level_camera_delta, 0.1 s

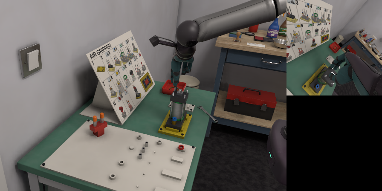R 143 405 919, 0 100 0, 9 0 100, 16, tips 15 31 124, 24 62 125, 7 63 125, -10 40 66, -22 39 59. Base. Camera 588, 3 46 89, 100 -6 0

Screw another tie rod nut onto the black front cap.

R494497485501434501499t500500500i500499500m500500500r500500500l500500500
